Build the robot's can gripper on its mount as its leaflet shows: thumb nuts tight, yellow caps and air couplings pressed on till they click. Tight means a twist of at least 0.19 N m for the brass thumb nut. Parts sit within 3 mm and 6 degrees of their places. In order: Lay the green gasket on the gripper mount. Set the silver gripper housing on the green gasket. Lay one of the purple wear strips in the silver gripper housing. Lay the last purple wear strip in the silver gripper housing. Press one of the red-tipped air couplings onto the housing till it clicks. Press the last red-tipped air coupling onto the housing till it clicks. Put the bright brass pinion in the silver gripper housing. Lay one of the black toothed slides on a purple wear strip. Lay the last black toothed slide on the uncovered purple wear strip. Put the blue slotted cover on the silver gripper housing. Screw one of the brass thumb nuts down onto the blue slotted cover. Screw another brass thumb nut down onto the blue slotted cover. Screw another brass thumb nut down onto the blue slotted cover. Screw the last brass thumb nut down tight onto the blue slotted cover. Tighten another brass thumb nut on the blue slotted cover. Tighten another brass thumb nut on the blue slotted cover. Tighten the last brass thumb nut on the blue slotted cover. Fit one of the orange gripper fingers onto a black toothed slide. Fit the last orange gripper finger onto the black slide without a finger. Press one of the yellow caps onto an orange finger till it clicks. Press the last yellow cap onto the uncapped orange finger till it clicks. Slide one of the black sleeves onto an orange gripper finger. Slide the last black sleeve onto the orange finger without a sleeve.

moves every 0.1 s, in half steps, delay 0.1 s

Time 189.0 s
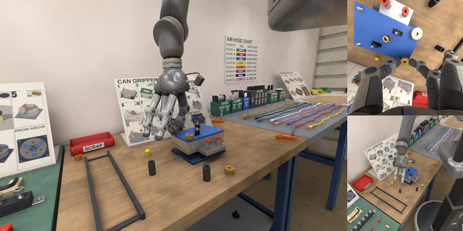C512 R499533372498600497437496423019t500476676i530606672m500519679r470595676e529370359

R481500486t500498499m500505500
R523500473t500499499i500502499m500505500r500502499
R545500459t500500499m500504500
R547502453
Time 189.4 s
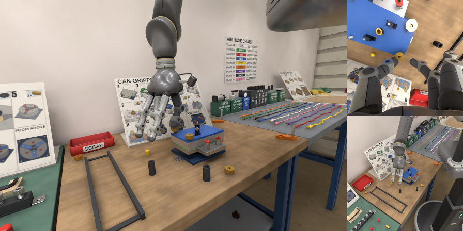C512 R495533372497600498437497422032t500468677i530605673m500523679r470595676e528371357

R541500493t500506498
R538500538t500504499i500504498m500501500r500506497
R508500549t500503500i500510493r500515492
R474500535t500501501i500508494r500517490e495512509
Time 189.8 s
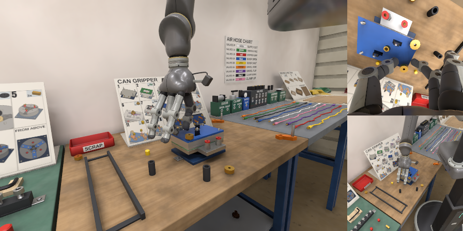C512 R505533370497600498437497422031t500471675i530607671m500525679r470598675e531369359

R455500532i500512490r500516490e486516502
R453500538502500499500i500508494m500495498r500511492e490516507
R457502506i500507494m500494498
R462500462i500504497m500498499r500505496
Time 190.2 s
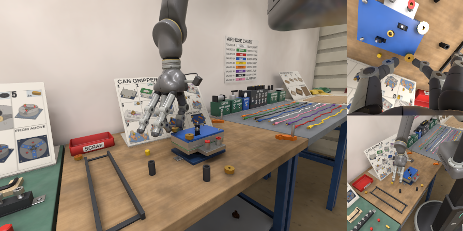C512 R497533378498600498437497422032t500472676i530619662m500527679r470617663e530372361

R489496448i500503497r500504496
R525498461i500502498r500504497
R545502463i500501499
R553504455t500505499i500505496
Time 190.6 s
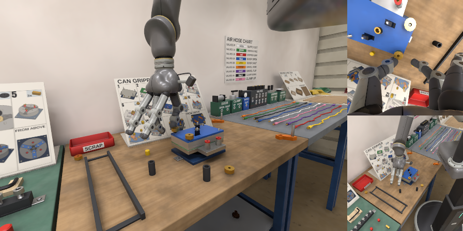C512 R494533371497600499437498422034t500468677i530621660m500525678r470623659e527371356

R546500486t500508498i500505496
R540500533t500507498i500502498
R511500550t500502499
R474500542i500501499
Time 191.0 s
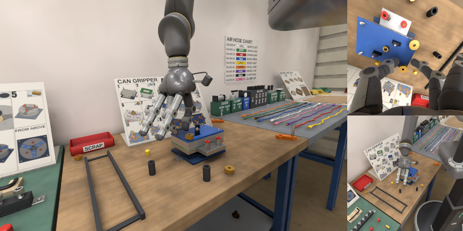C512 R505533371498600498437497422029t500473676i530623658m500525678r470624657e531369360

R457500532t500499500i500503497r500500499
R456500534
R460502504m500494499r500501499
R463500464m500498500
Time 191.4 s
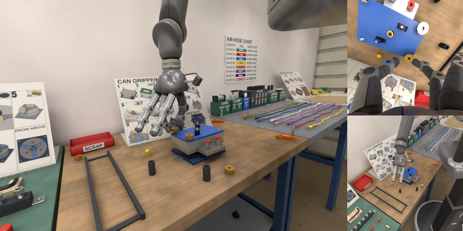C512 R497533377498600498437497422031t500473675i530622659m500527678r470623658e530372362

R492496451
R527496462
R548502464
R553504455
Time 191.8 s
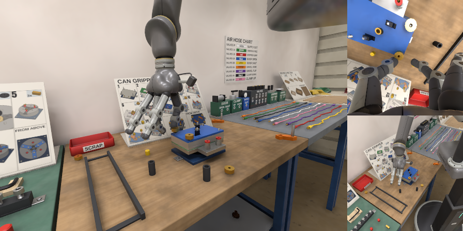C512 R495533371497600499437498422034t500468676i530622659m500525678r470625657e527370357

R544502490t500507499i500504496
R538502534
R508502549t500501500
R474500540
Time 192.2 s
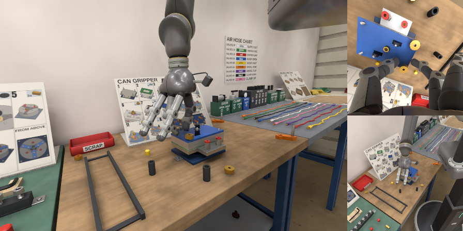C512 R505533370498600499437497422030t500473676i530622659m500525678r470625657e530369359

R455498532e492514506
R453498538
R456502504m500494498
R461502460m500498499
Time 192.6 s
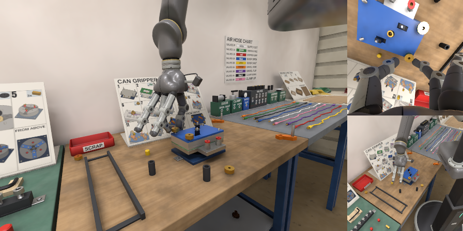C512 R497533377498600498437497422031t500473676i530622659m500527678r470625657e530372361

R491498449
R530498463
R550500465m500500501
R556502458t500505499
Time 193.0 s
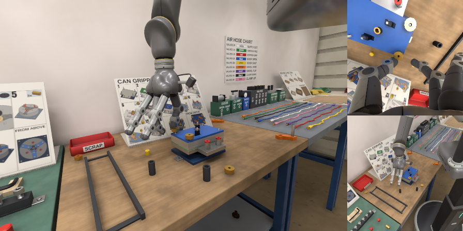C512 R494533371497600499438498422034t500468677i530622659m500525678r470625657e527371357

R546498491t500507499
R537498536
R507500551t500501500
R476500536
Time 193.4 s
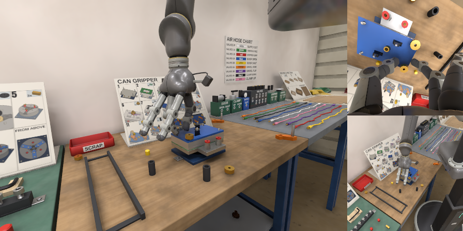C512 R505533370498600498437497422030t500472676i530622659m500525678r470625657e530369359

R471498515m500499499
R482500510
Rm500494498
hold
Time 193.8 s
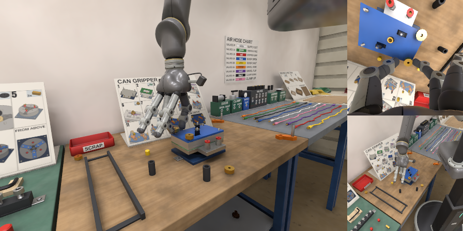C512 R501533374498600498437497422033t500473676i530622659m500529679r470625657e530371361

R500498504m500492498
R487500521m500491498
R476500534m500490498
R466502506
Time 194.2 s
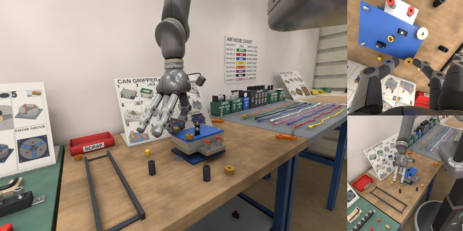C512 R500533376498600498437497422034t500473676i530622659m500530679r470625657e530371361

R463504464m500491498
R489502450m500501500
R527500462m500504501
R546500465m500505501
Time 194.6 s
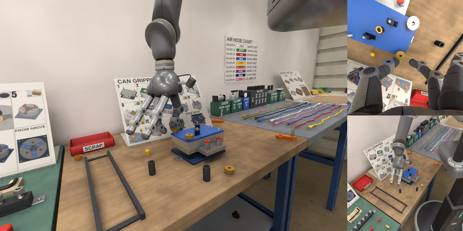C512 R494534372498600498437497422026t500471676i530622659m500521677r470625657e527372358

R546500456
R542500486t500504499
R540502533t500502499
R512502549
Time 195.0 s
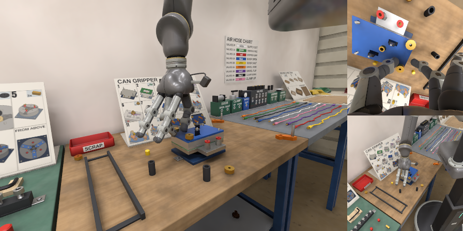C512 R503533367498600499437498422030t500472676i530622659m500525678r470625657e528369356

R475500537
R454498531e492514508
R451500538e490514507
R456500508m500495499
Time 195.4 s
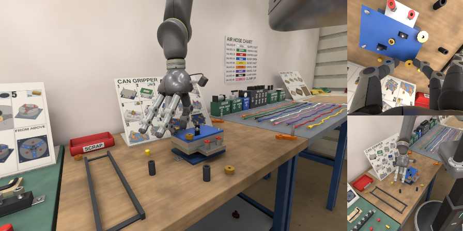C512 R500533375498600498437497422034t500473675i530622659m500530679r470625657e530371361

R459498465
R487498449m500499500
R523502462
R546504465t500501500
